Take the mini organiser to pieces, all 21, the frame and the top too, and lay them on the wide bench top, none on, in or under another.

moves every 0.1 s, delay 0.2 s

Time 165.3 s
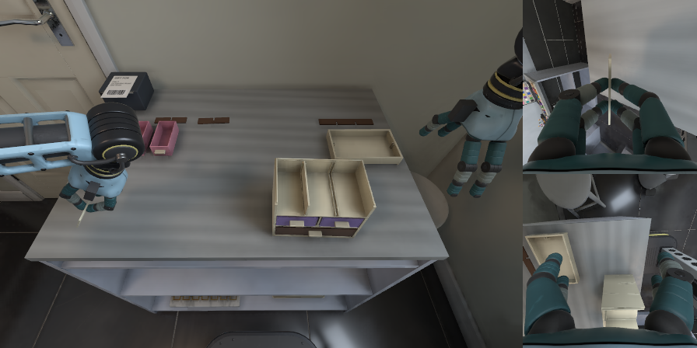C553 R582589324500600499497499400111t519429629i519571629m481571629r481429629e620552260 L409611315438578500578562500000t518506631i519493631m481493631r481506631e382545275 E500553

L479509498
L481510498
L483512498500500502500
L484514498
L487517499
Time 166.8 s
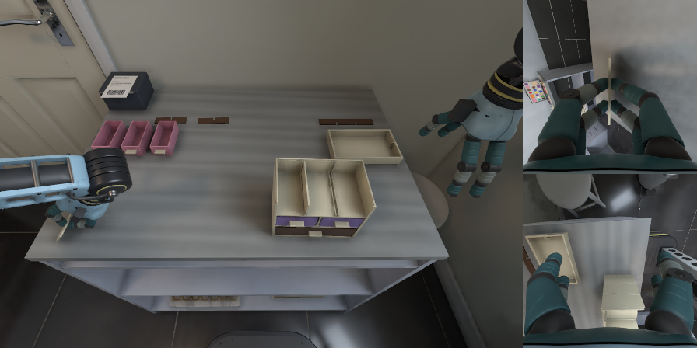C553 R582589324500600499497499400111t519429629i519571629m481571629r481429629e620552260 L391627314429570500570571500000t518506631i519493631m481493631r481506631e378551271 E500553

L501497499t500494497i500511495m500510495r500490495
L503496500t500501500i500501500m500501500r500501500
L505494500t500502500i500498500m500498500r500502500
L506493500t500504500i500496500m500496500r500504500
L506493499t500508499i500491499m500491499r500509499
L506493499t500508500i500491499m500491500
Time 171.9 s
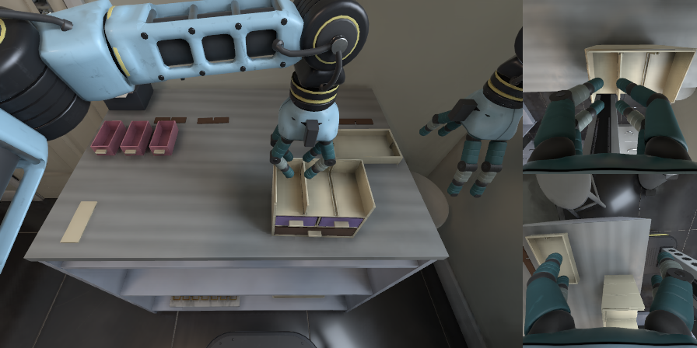C553 R586587324500600499497499400111t519429629i519571629m481571629r481429629e623550259 L519585318498600500600502496016t518516631i519484631m481484631r481516631e442533301 E500553

L505519499
L501517499
L500511499
L499506498
hold
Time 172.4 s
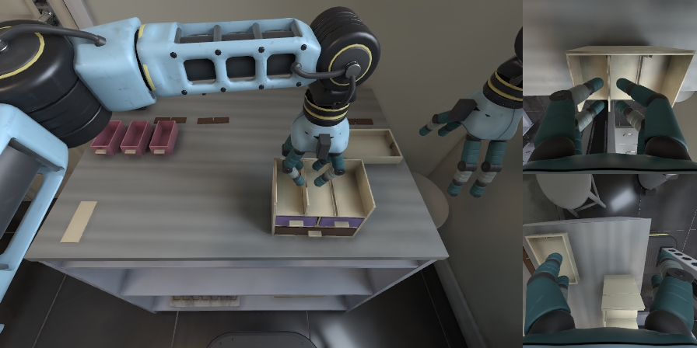C553 R586587324500600499497499400111t519429629i519571629m481571629r481429629e623550259 L523591318499600500600501496016t518516631i519484631m481484631r481516631e447536302 E500553

hold
L499500499
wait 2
L499502499
L499504499
L498506499
L498507499
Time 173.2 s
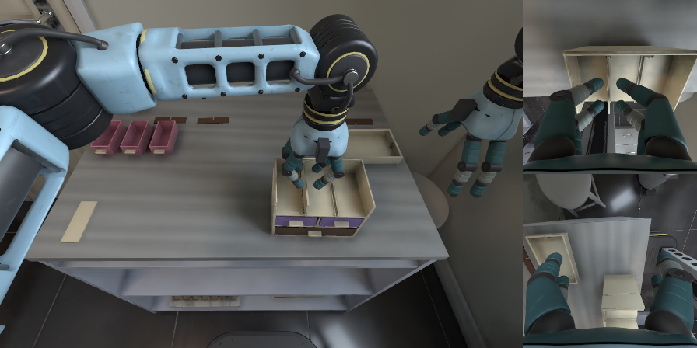C553 R586587324500600499497499400111t519429629i519571629m481571629r481429629e623550259 L523592318499600500600501496016t518516631i519484631m481484631r481516631e447537302 E500553

L498507499
L499507499
L499507499
L499508499
L499508499
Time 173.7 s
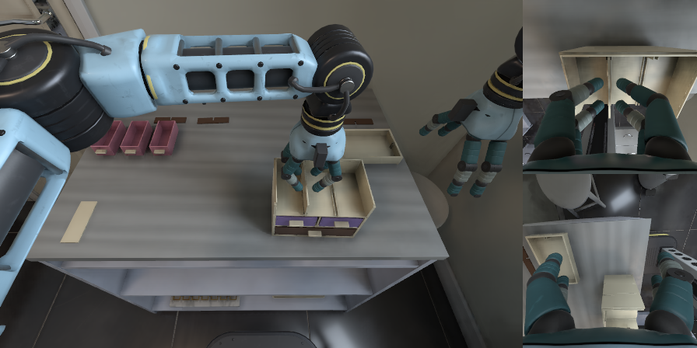C553 R586587324500600499497499400111t519429629i519571629m481571629r481429629e623550259 L523595318499600500600501496016t518516631i519484631m481484631r481516631e447538302 E500553

L499508499
L499506499
hold
hold
hold
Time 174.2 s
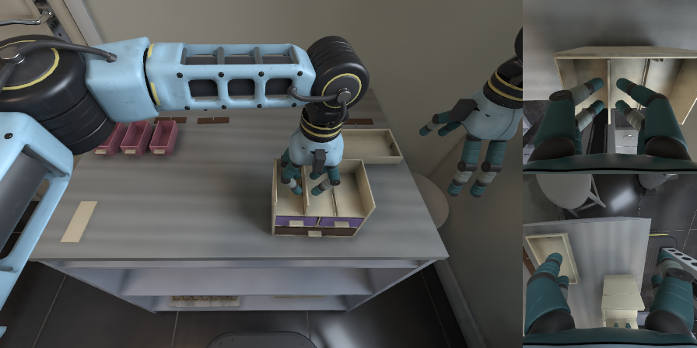C553 R586587324500600499497499400111t519429629i519571629m481571629r481429629e623550259 L523598318499600500600501496016t518516631i519484631m481484631r481516631e447539303 E500553

L499500499
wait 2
Lt500496500i500505500m500504500r500495500
hold
Lt500495500i500505500m500504500r500495500
Lt500495500i500505500m500505500r500495500
Lt500495500i500505500r500495500
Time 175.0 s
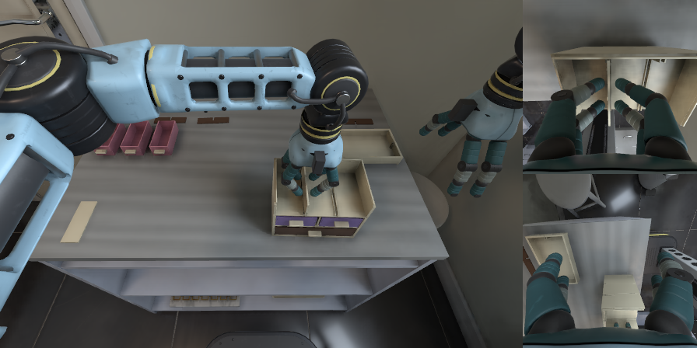C553 R586587324500600499497499400111t519429629i519571629m481571629r481429629e623550259 L523599318499600500600501496011t518514631i519486631m481486631r481514631e447540303 E500553

Lt500495500i500505500m500504500r500495500
Lt500495500i500501500m500505500r500495500
Lr500499500
Lt500498499i500505498m500503499r500496498
Lt500494497i500514494m500510495r500489495
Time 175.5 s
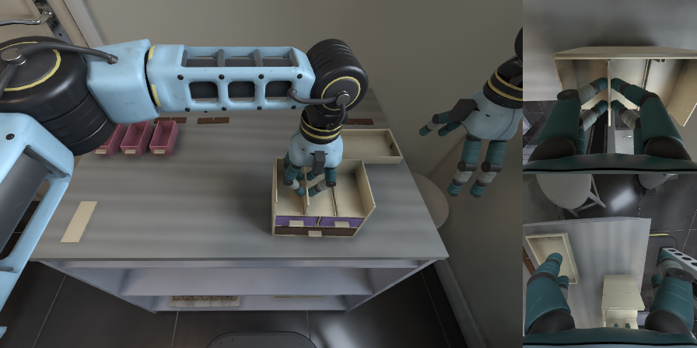C553 R586587324500600499497499400111t519429629i519571629m481571629r481429629e623550259 L523599318499600500600501496000t518507631i519491632m481491631r481508632e447540303 E500553

Lt500490494i500521490m500517491r500482491
Lt500488494i500521489m500519490r500481490
Lm500518490
hold
hold
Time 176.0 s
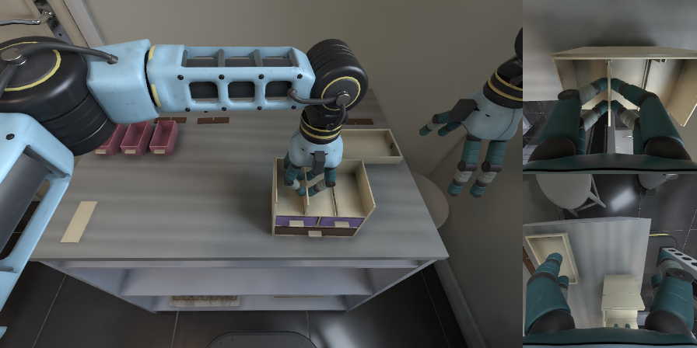C553 R586587324500600499497499400111t519429629i519571629m481571629r481429629e623550259 L523599318499600500600501496000t518506631i519492631m481493631r481506631e447540303 E500553

L499498499
L499496499
L499494499
L499493499
L499492499
L499492499
L499492499
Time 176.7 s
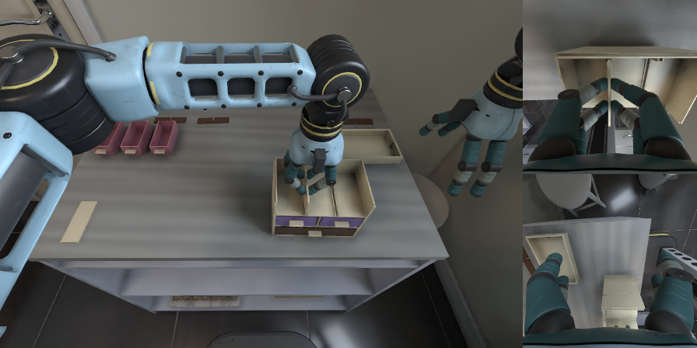C553 R586587324500600499497499400111t519429629i519571629m481571629r481429629e623550259 L523597318499600500600501496000t518506631i519492631m481493631r481506631e447539303 E500553

L499492498
L499492498
L499492499
L499493499
L500493499
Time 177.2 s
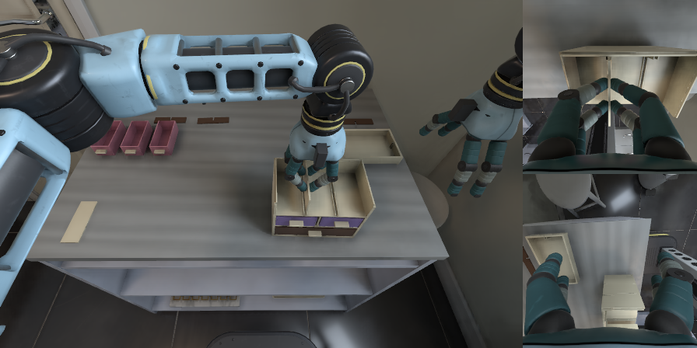C553 R586587324500600499497499400111t519429629i519571629m481571629r481429629e623550259 L523594318499600500600501496000t518506631i519492631m481493631r481506631e447538302 E500553

L500493499
L499492499
L499492499
L499492499
L499492499
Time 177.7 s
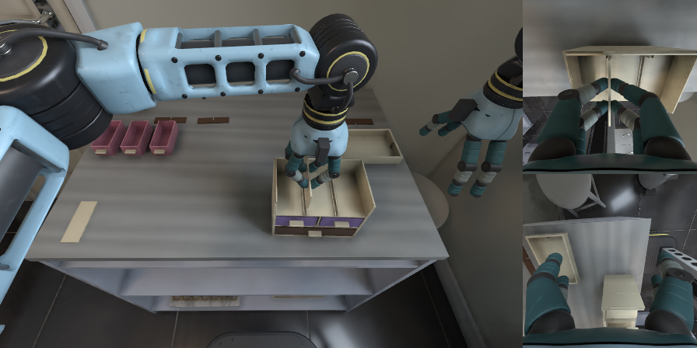C553 R586587324500600499497499400111t519429629i519571629m481571629r481429629e623550259 L523592318499600500600501496000t518506631i519492631m481493631r481506631e447537302 E500553

L499492499
L499493499
hold
hold
hold
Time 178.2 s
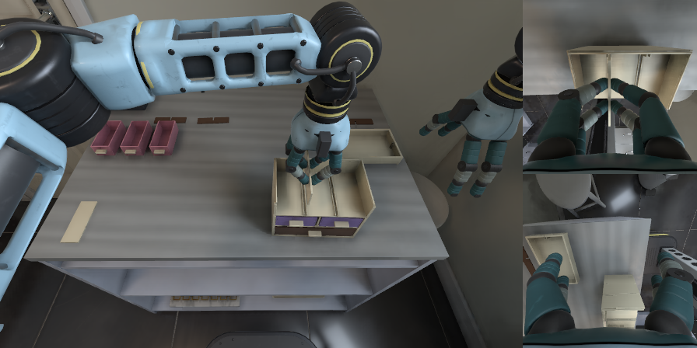C553 R586587324500600499497499400111t519429629i519571629m481571629r481429629e623550259 L523589318499600500600501496000t518506631i519492631m481493631r481506631e447535302 E500553

hold
hold
hold
L498499499
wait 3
L499494499
L499488499
L496480499
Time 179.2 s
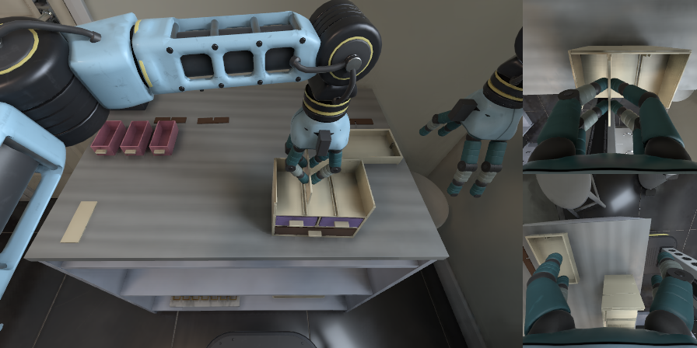C553 R586587324500600499497499400111t519429629i519571629m481571629r481429629e623550259 L522589318499600500600501496000t518506631i519492631m481493631r481506631e447535302 E500553

L491475499
L478479499
L465487499e468492499
L449496500
L438502500
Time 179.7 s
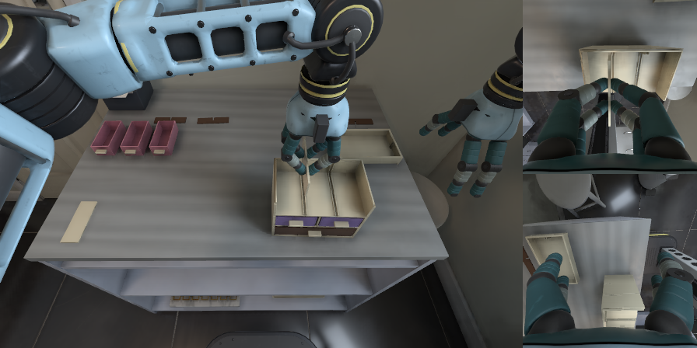C553 R586587324500600499497499400111t519429629i519571629m481571629r481429629e623550259 L519582318499600500600501496000t518506631i519492631m481493631r481506631e445532301 E500553

L431506500
L428509499
L428511498499500503500
L430514497499499505500
L435516496499499512500
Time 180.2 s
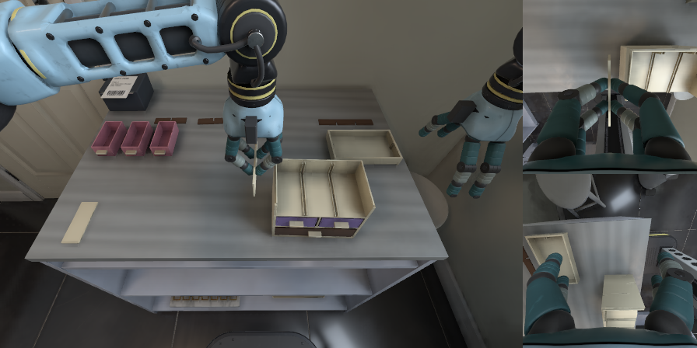C553 R582589324500600499497499400111t519429629i519571629m481571629r481429629e619552260 L492585319500600501600500497000t518506631i519492631m481493631r481506631e419535299 E500553

L440519495499499518500
L440522495500499522500
L438525495500499523500e482501489
L435527495500499523500
L433528495500499522500e481495486
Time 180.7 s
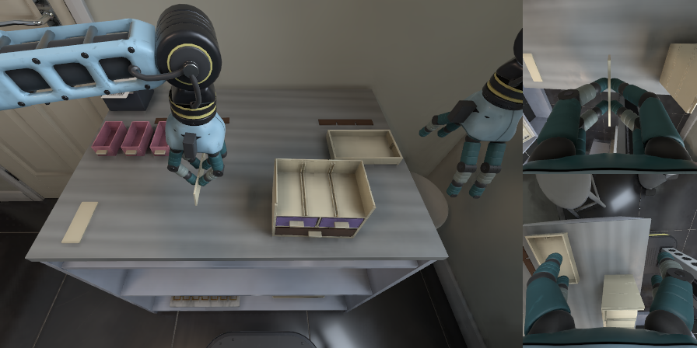C553 R582589324500600499497499400111t519429629i519571629m481571629r481429629e619552260 L467592318483598501598517498000t518506631i519492631m481493631r481506631e404537294 E500553

L431528495500499522500
L431528495500499522500
L431529494500499523500
L432529494500499523500e484508489
L437528494501499522500
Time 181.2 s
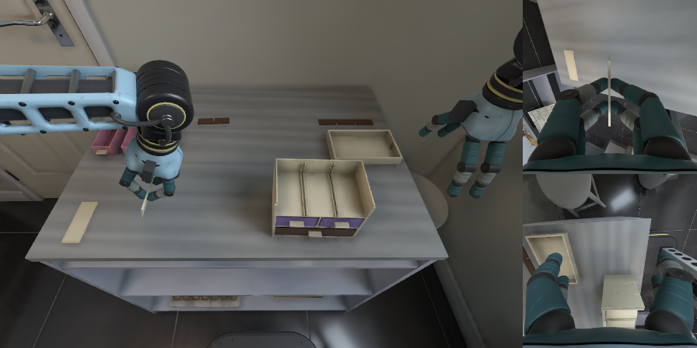C553 R582589324500600499497499400111t519429629i519571629m481571629r481429629e619552260 L441602316456590500590544499000t518506631i519492631m481493631r481506631e396537288 E500553

L444525495501500521500
L457519495501500518500
L470513496500500515500
L479511498
L482512498
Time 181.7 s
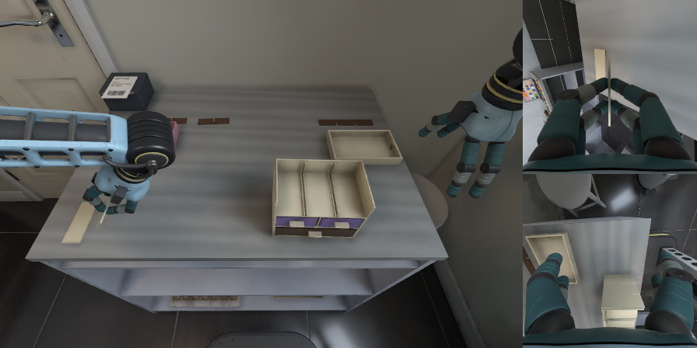C553 R582589324500600499497499400111t519429629i519571629m481571629r481429629e620552260 L418612315434575500575566501000t518506631i519492631m481493631r481506631e391541284 E500553

L484514498
L485516498
L487518499
L489519499
L491520499
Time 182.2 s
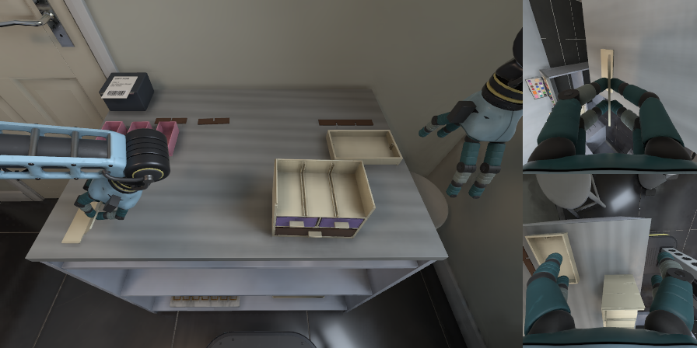C553 R582589324500600499497499400111t519429629i519571629m481571629r481429629e620552260 L412617314429570500570571500000t518506631i519492631m481493631r481506631e389543284 E500553

L492520499
L494519499
L495517498
L496512499
hold
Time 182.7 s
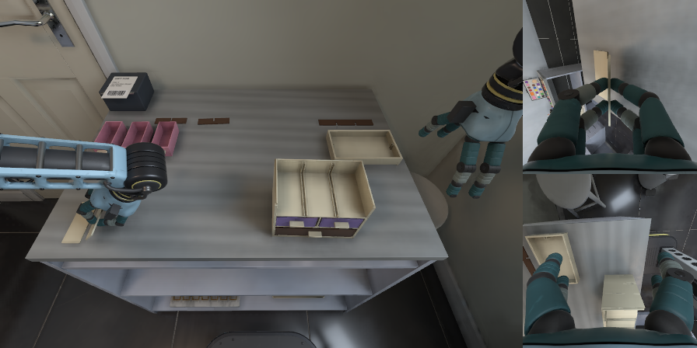C553 R582589324500600499497499400111t519429629i519571629m481571629r481429629e620552260 L408625314429570500570571500000t518506631i519492631m481493631r481506631e389546283 E500553

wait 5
L500499499
L501499499
hold
hold
hold
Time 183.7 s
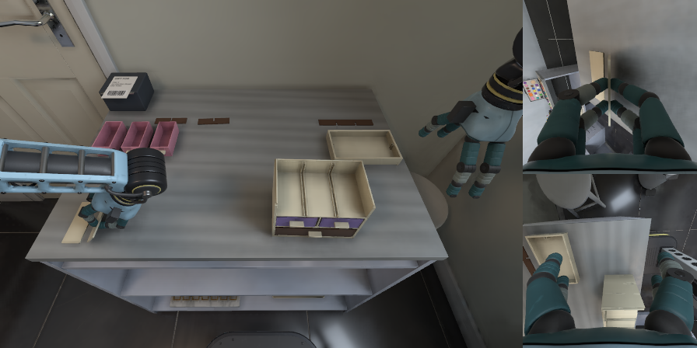C553 R582589324500600499497499400111t519429629i519571629m481571629r481429629e620552260 L408627314429570500570571500000t518506631i519492631m481493631r481506631e389548284 E500553

hold
L501498499t500494498i500510496m500509496r500490496
L503496499t500501500i500501500m500501500r500501500
L505494499t500502500i500498500m500498500r500502500
L506493499t500504500i500496500m500496500r500504500
L506493499t500508499i500492499m500491499r500508499
L506493499t500508500m500491500r500509500
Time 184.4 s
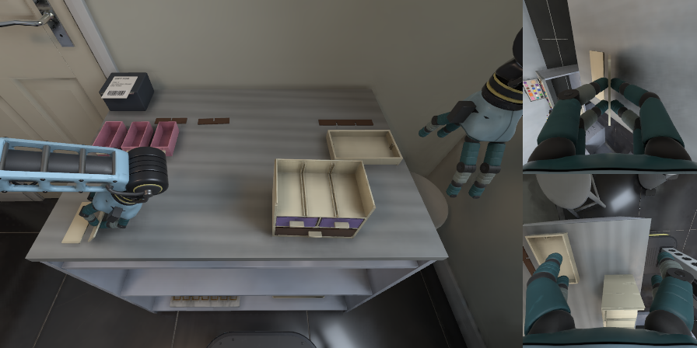C553 R582589324500600499497499400111t519429629i519571629m481571629r481429629e620552260 L409626314429570500570571500001t518508631i519491632m481491631r481509631e389547284 E500553

L506493499m500495500r500506500
L507492499i500498500
L511489499
L514486499
L515486499
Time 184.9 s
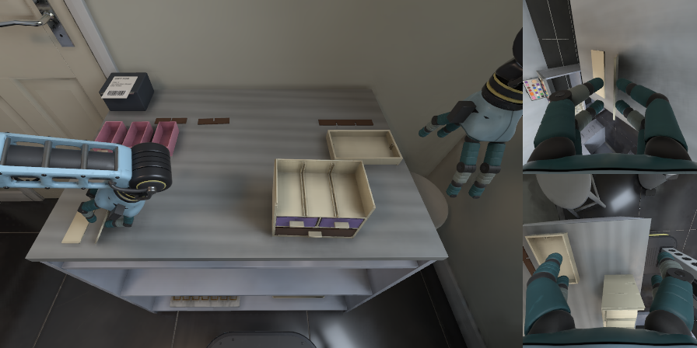C553 R582589324500600499497499400111t519429629i519571629m481571629r481429629e620552260 L411624314429571500571571500016t518516631i519484631m481483631r481516631e390547285 E500553

L514487499
L509491499
L505495499
hold
hold
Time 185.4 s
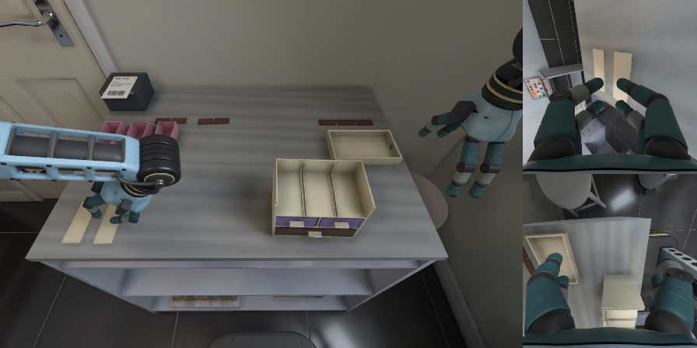C553 R582589324500600499497499400111t519429629i519571629m481571629r481429629e619552260 L416619314429570500570571500017t518516631i519484631m481484631r481516631e392545287 E500553

hold
L501499499501499499500
L503497499501498497500
L506495500502496494500
L509493500502494490500
L512490500503491486500
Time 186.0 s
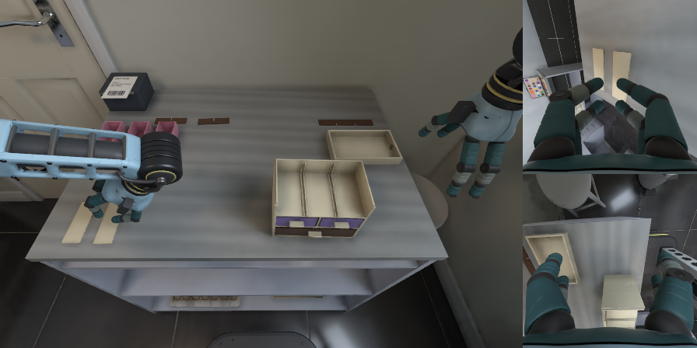C553 R582589324500600499497499400111t519429629i519571629m481571629r481429629e619552260 L418618314430572500572570502017t518516631i519484631m481484631r481516631e392545287 E500553

L515488501504489483500
L517486501504487481500
L519486501504487480500
L519485501505487479500
L519486501505487479500
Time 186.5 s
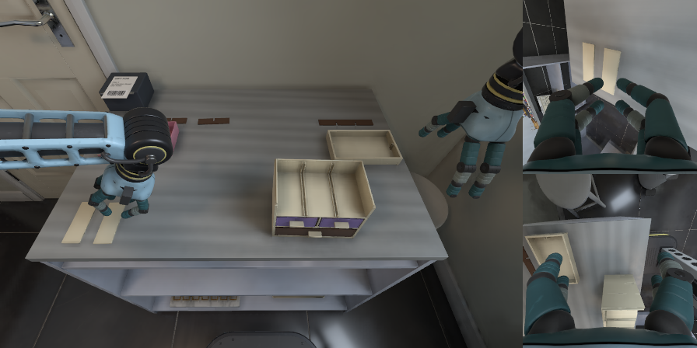C553 R582589324500600499497499400111t519429629i519571629m481571629r481429629e620552260 L424614315446584495583554514017t518516631i519484631m481484631r481516631e389544284 E500553

L521485501505487479500
L522485501504486479500
L524486501504486479500
L525487502504486478500
L525489502505487478500
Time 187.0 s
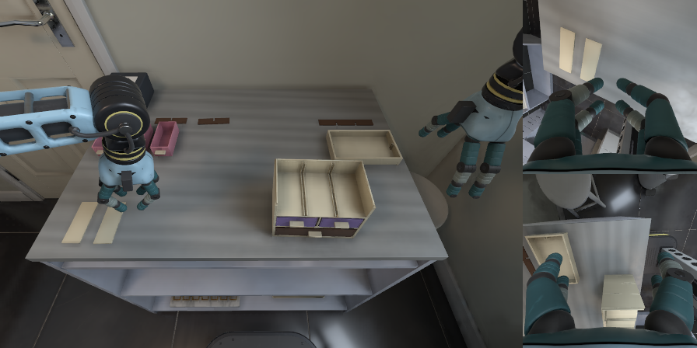C553 R582589324500600499497499400111t519429629i519571629m481571629r481429629e620552260 L434609316474596493590526534017t518516631i519484631m481484631r481516631e384543277 E500553

L526491502505487478500
L526493501504487479500
L526495501502486480500
L524496501499485481500
L523498502495485482500
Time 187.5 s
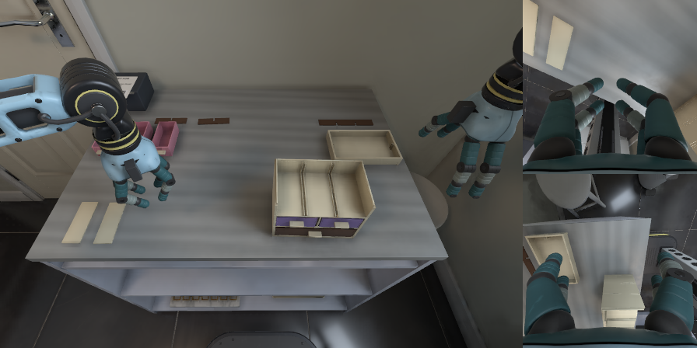C553 R582589324500600499497499400111t519429629i519571629m481571629r481429629e620552260 L445605317503600497586499551017t518516631i519484631m481484631r481516631e380545273 E500553

L522500502492484482500
L521501502490484483500
L521502501489484483500
L522503501489484483500
L524505501489484483500
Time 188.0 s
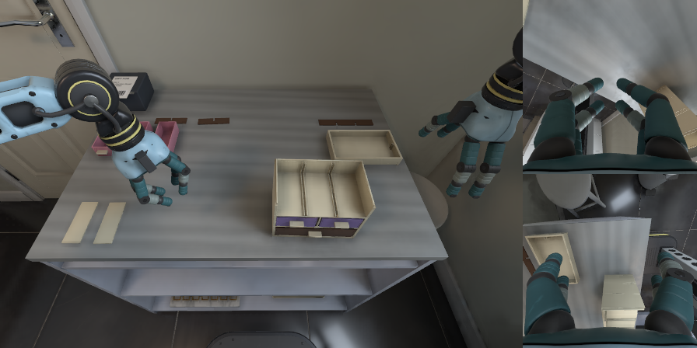C553 R582589325500600499497499400111t519429629i519571629m481571629r481429629e620552260 L454605318525597491574487567017t518516631i519484631m481484631r481516631e380547273 E500553

L526506501489484483500
L528506501489484483500
L529507501489484483500
L529506502489484483500
L529507502489485483500e503510504
